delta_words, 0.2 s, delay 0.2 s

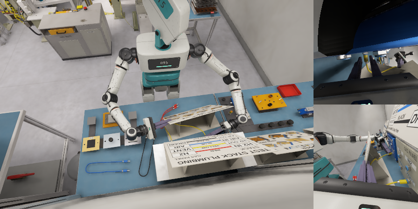R 74 874 332, 89 22 39, 24 50 -83, 2. L 347 1002 258, -84 40 -37, -40 -91 -6, 28. Base. Camera 1060, -1 89 46, 100 1 0

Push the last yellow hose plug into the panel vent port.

R right 0 tipaway 0 close 2 L down 1 near 2 B500500500
